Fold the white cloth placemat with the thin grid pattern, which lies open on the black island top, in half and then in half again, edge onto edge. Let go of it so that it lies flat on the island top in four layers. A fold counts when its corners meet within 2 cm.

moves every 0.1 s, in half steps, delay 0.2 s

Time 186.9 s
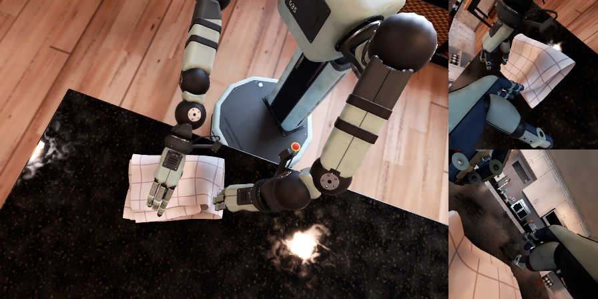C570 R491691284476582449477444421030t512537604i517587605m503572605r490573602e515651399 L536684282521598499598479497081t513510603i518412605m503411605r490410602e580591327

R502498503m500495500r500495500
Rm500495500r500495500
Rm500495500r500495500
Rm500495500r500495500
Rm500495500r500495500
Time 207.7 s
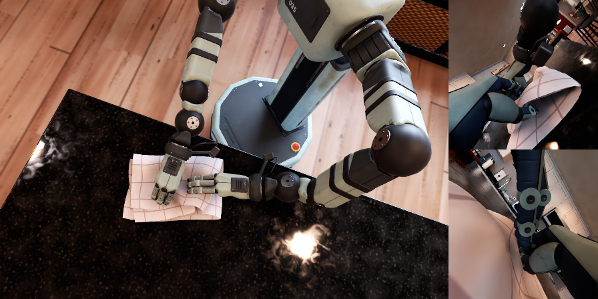C570 R491703284476582448477444421000t512542601i518540603m503540605r489539602e518658397 L517702293443582501582557498045t517467605i517411604m504410605r490410602e594619295

L490490465
L494488466
L498486471
L500488477
L501492489
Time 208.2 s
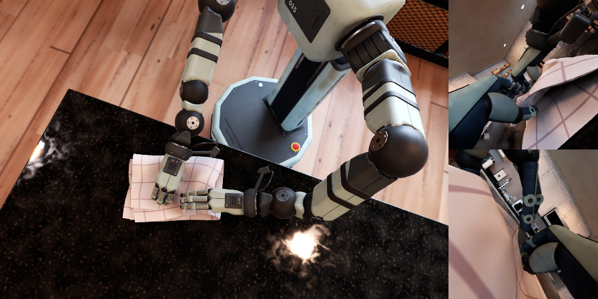C570 R491703284476582448477444421000t512542601i518540603m503540605r489539602e518658397 L514699283443582501582557498045t517467605i517411604m504410605r490410602e593620295

hold
hold
L500498503
L501498502
L508498501
L516500501
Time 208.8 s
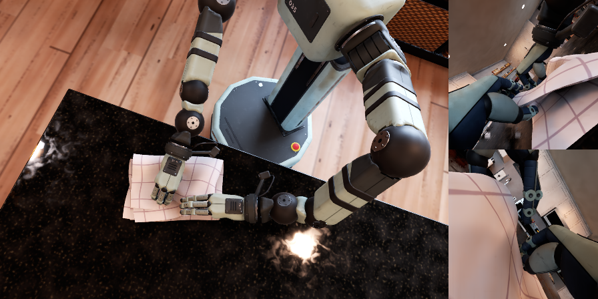C570 R491703284476582448477444421000t512542601i518540603m503540605r489539602e518658397 L514698281443582501582557498045t517467605i517411604m504410605r490410602e594620295

L523500500
L527500499
L529502498
L527502499
L516502501
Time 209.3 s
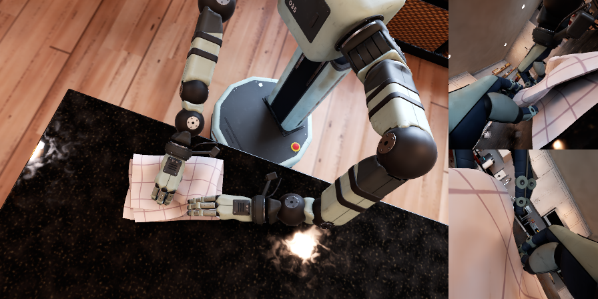C570 R491703284476582448477444421000t512542601i518540603m503540605r489539602e518658397 L519699280443582501582557498045t517467605i517411604m504410605r490410602e596620294

hold
L501500502
hold
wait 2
L496504501
L487508500
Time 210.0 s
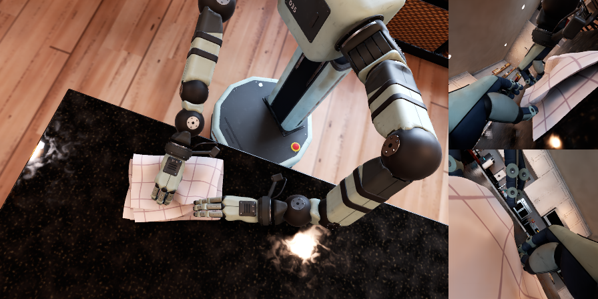C570 R491703284476582448477444421000t512542601i518540603m503540605r489539602e518658397 L522699280443582501582557498045t517467605i517411604m504410605r490410602e599620294

L480508500
L473500501
L477492503
L484486502
L492488503
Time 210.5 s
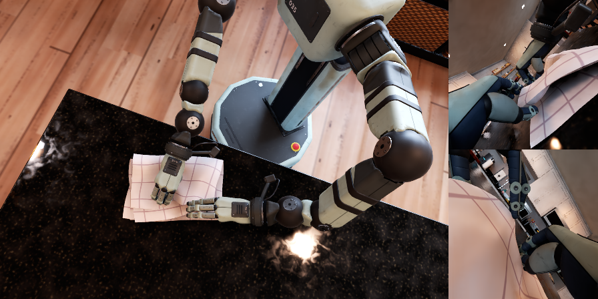C570 R491703284476582448477444421000t512542601i518540603m503540605r489539602e518658397 L517700279443582501582557498045t517468605i517411604m504410605r490410602e596622293

hold
hold
hold
Lt501497499i501502501m500513501r499509501
Li501512503m499516501r499516503
Li502516504m499513502r497516502
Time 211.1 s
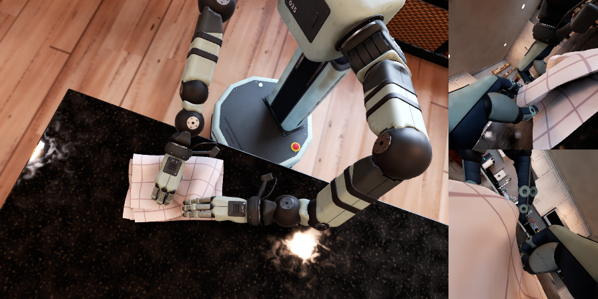C570 R491703284476582448477444421000t512542601i518540603m503540605r489539602e518658397 L516699280443582501582557498044t517468605i517411604m504411605r490411602e595621294

Li502516503m499515498r498516501
Li501516501m500515497r499516499
Li500516501m500515497r501515498
Li499516499m501513497r502515497
Li498516498m501512498r502514496
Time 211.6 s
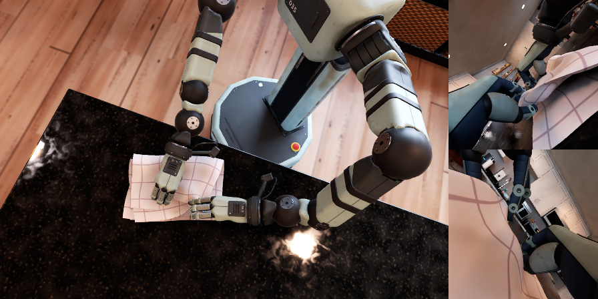C570 R491703284476582448477444421000t512542601i518540603m503540605r489539602e518658397 L515699280443582501582557498019t518465604i520432608m503436604r487436604e595621294

Li498515497m501511497r502513496
Li499513497m500511497r501512496
Li499511496m500511496r501510497
Lm500510496
Li499507497m501510496
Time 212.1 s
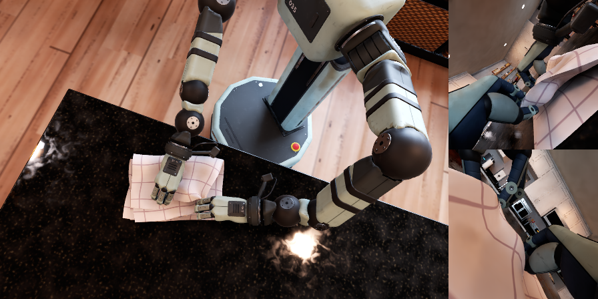C570 R491703284476582448477444421000t512542601i518540603m503540605r489539602e518658397 L515699280443582501582557498004t518468605i518451606m503453601r490457598e595621294

Li500508496
Li500508496
Lm500504497
Li499508496
Li499508496
hold
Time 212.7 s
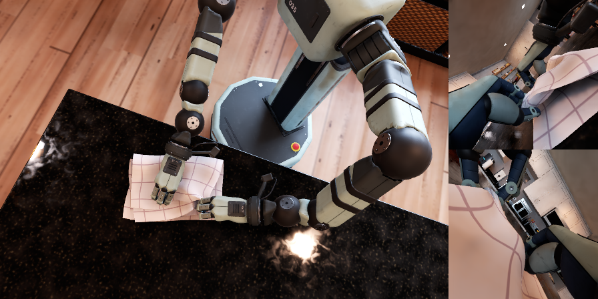C570 R491703284476582448477444421000t512542601i518540603m503540605r489539602e518658397 L515699280443582501582557498001t519472606i518456603m505461598r490462597e595621294

L504496502i499508496
L508492501
L516490501
L523492500
L526494500
L527496499
Ri498484491 L524498499
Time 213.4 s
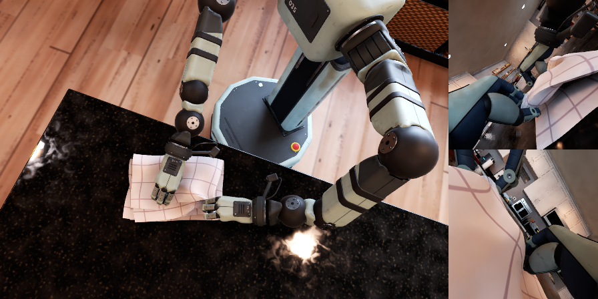C570 R491703284476582448477444421000t512542601i518540603m503540605r489539602e518658397 L519698279443582501582557498001t519473606i517456603m505461597r490462597e597619294

L523498500
L518498501i500508495
hold
Li500509495
Li499510494
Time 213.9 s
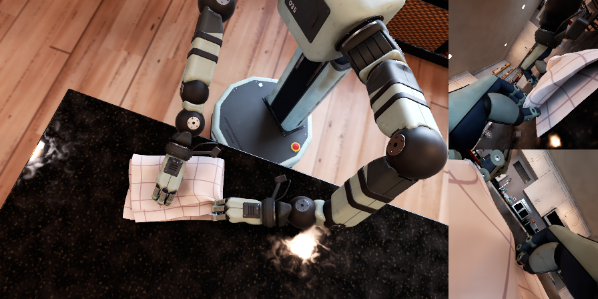C570 R491702284477582448477443421000t512542601i518540604m503540605r489539602e518658397 L524698279443582501582557498001t519472606i518455603m504462597r490462597e600619294

hold
L502498503
L501502502
L500504503
L501502502
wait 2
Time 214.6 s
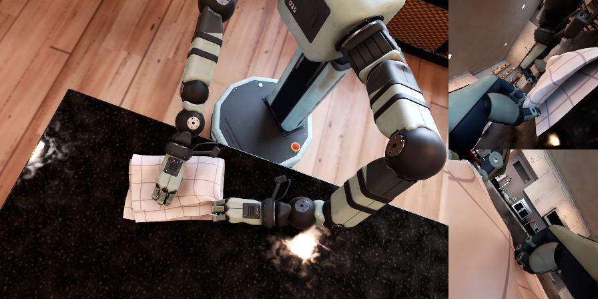C570 R491703284477582448477443421000t512542601i518540604m503540605r489539602e518658397 L524699279443582501582557498000t519472606i517456602m504462597r490462597e600619294

hold
Lt499496499i500497502m499495505r499492505
Li500488503m499487507r500489504
Li500486504r500488504
Li500485503m500486506r501485504
Li500484502m500485505r501485504
Li500484500m500485504r500485503
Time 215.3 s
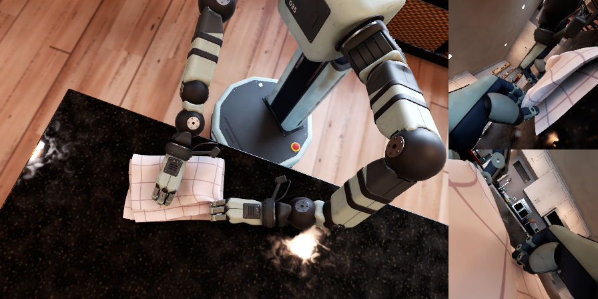C570 R491703284476582448477444421000t512542601i518540604m503540605r489539602e518658397 L524699278443582501582557498007t518469605i517446605m504452603r490452601e600620293

Li500484499m500485502r500484501
Li500489499m500486501r499484500
Li500493500m500487500r499484499
Li500496500m500488499r499485498
Li500496500m500488498r499488497
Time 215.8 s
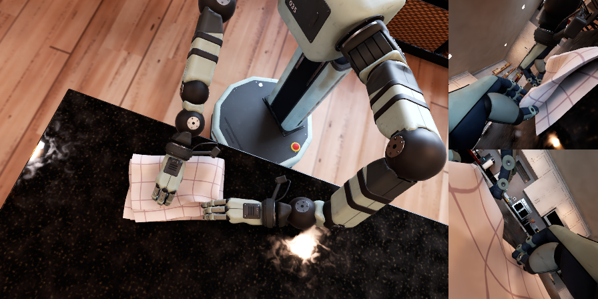C570 R491703284476582448477443421000t512542601i518540604m503540605r489539602e518658397 L524699278443582501582557498029t518468605i517423606m504430608r490427605e600620293

Li500495499m500489497
Li500494499m500491498
L507502502i500494498
L514506502
L521506501
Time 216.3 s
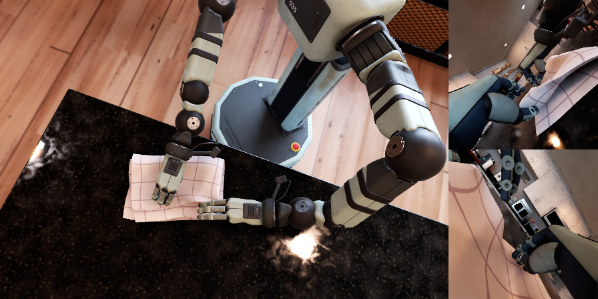C570 R491703284476582448477443421000t512542601i518540604m503540605r489539602e518658397 L524699278443582501582557498042t518468605i517415605m504412606r489411602e600620293

L527504502
L531500501
L532496503
L534486504
L532478505
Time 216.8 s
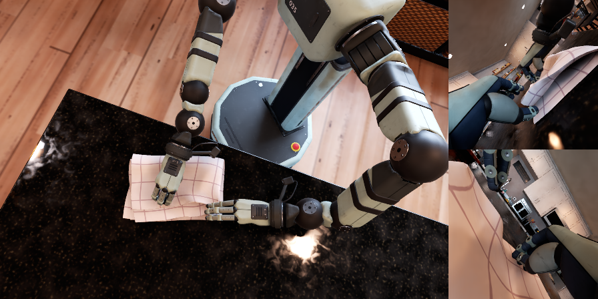C570 R491703284476582448477443421000t512542601i518540604m503540605r489539602e518658397 L530700278443582501582557498044t518468605i517413605m504410606r489410602e603620293

L525462509500502490500
L516456511499502483500
Rm501488494 L507466509499500486500
hold
L503498500
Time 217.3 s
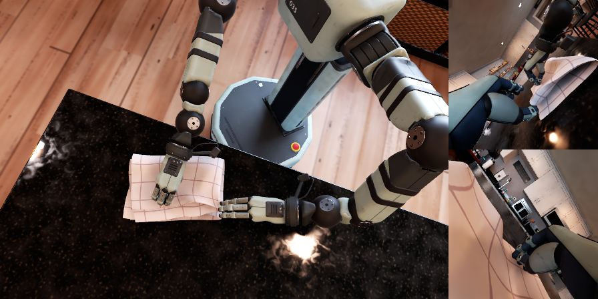C570 R491703284476582448477444421000t512542601i518540604m503540605r489539602e518658397 L537693279448585501585552497044t518468605i517413605m504410606r489410602e605611298

Rm501488493
R499502506 L501496504t497512501i500509501m500519500r500517500
R498494507 L495484514499500493500t495527500i500513501m500516500r500515500
R496482505 L494472522499500486500t495529500i500507500m500508500r500508500
R496468508 L490460533498500478500t497524499i500498498m500496499r500496500
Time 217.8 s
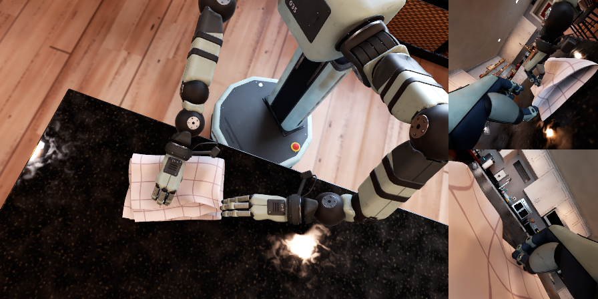C570 R491703284476582448477444421000t512542601i518540604m503540605r489539602e518658397 L537692280450587501587550498043t518470605i517415606m504414606r489414603e605608299

R497458512500500500500 L486458544499500476500
R494458522504498499500 L474466551499500473500
R492464532509498498500 L463480554499500473500
R492468539510498497500m501491494r500503500e469470529 L454492556499500473500
R490474543510496497500t503517489i499488494m501493495 L453498554499500473500
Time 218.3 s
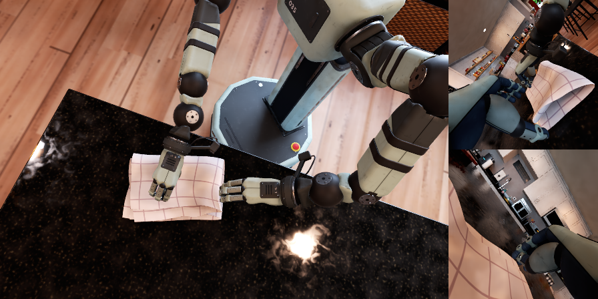C570 R490696286477583450477445420000t512543601i518540604m503540605r489539602e515652399 L534684288467594501594533498069t513501605i517420605m504420605r489419603e596593315

R488476547510496497500t502509494i500493497m500496497r500503500 L452502552499500476500
R488480550513496497500t501501498i501497500m500498498 L454506551498502478500
R489490554516496498500t499493501i502502502m499500500 L457512546501502482500
R487496555518494497500t499492502i499503502 L459516539501500484500
R485500552516496495500 L464516535499500488500
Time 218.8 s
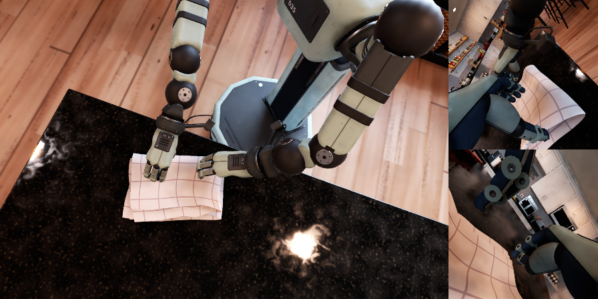C570 R487689297480588458478454414000t512543600i520540604m503540605r489542602e506643408 L522684301490599500599510497070t513502605i517419605m504420605r489419602e581588333

R487500543512496496500t498495501 L470514530498500491500
R494500528509498498500 L483508518
hold
R504498502500500500500 L501498502
hold
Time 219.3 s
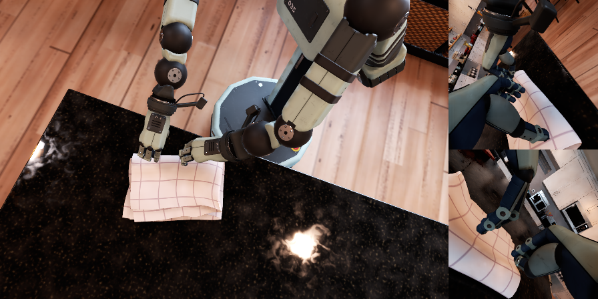C570 R484690309484593468480465408000t512538600i519543606m503540605r489542602e502637415 L514688309500600500600500497070t513502605i517419605m504420605r489419602e572590340

L502498503500500500500
hold
hold
hold
hold
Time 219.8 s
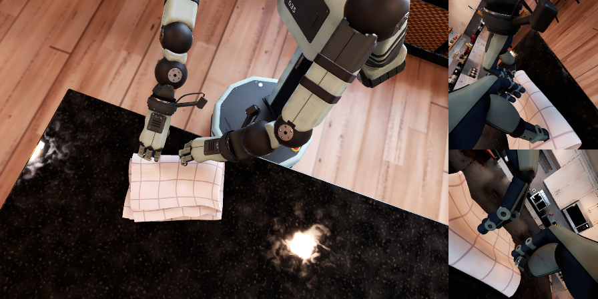C570 R484690309484594468480466408000t512537600i519543606m503540605r489542602e502637415 L514687309500600500600500497070t513502605i517419605m504420605r489419602e572590340

hold
R501510504 L502514503
R501520504 L502530503
R501528502 L501538502
R500528497 L500532497
R499524493 L501526492
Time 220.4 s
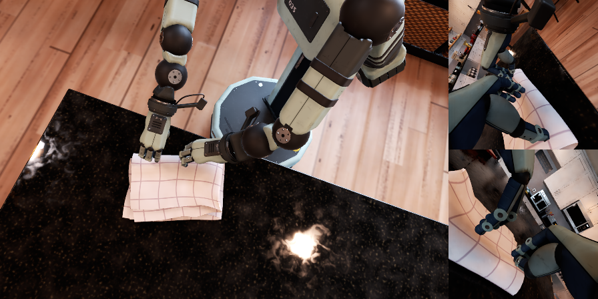C570 R484692309484594468480466408000t512537600i519543606m503540605r489542602e502639415 L514692309500600500600500497070t513502605i517419605m504420605r489419602e571592339

R500518490i500499500 L501520489
R504518489t498498501 L501518489
R501516489 L501516489
R501516492t499503500i499496499m500496500r500496500 L501516492
R501518494t501516494i498489495m501492497 L501516494
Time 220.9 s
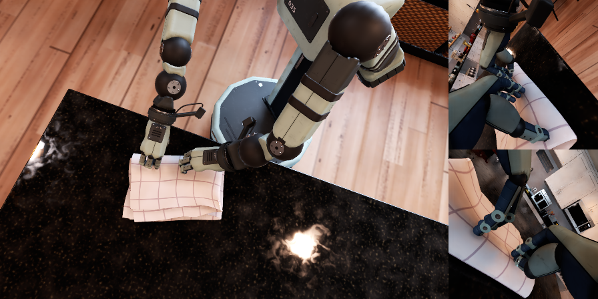C570 R484699306484594468480466408000t512537600i519543606m503540605r489542602e503643412 L514698306500600500600500497070t513502605i517419605m504420605r489419602e568596334

R502516499t504527485i497482490m501489494 L500516497
R501514502t504527484i497483490 L502518499i501500500
R500514500m502489493 L502520499t498498500
R500516500i498484491 L502520499
hold
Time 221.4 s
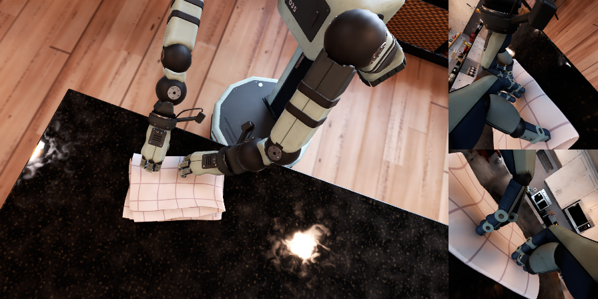C570 R484702305484593468480465408000t511544599i517539604m503539605r489538602e505646410 L514701304500600499600500497071t514503604i517419605m504420605r489419602e566598331

Rt506521487i499484491 Lt497497500
Rt506521487
hold
L504516499t496496501
Rt506520486 L503500498
L502480496i501500501
R500512503t506520486 L497460490
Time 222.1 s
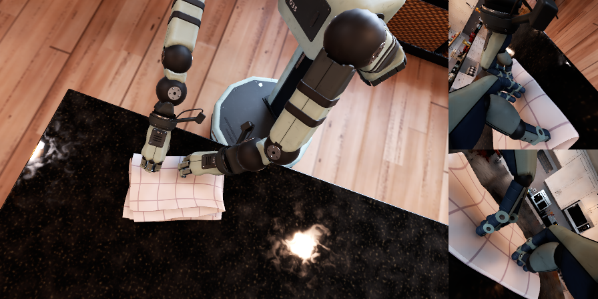C570 R484702304484593467481464409000t511546599i517538604m502539605r489538602e505646409 L514701304501600499600499498071t514503604i518419605m504420605r489419602e566599331

R501510504 L488444481500502503500t498498500
Rm502490495 L473446465501508502500t501501500i499501500
R501510504 L458456446500510500500
Rm502489494 L447470435499512498500t502502499
L439482438497512500500t502501499
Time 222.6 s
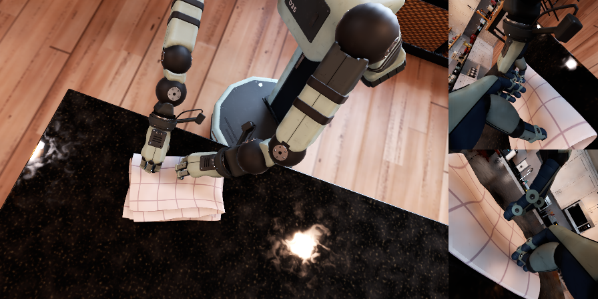C570 R484702304484593468481465408000t511546599i517538604m503538604r489538602e505646409 L511691300500600500600500495068t510500605i518420606m504420605r489419602e570596331

R501508504 L431498447493514498500t501501500
L427512458486514495500
L426522466484512495500
L431522470485512494500
L438522472486512495500
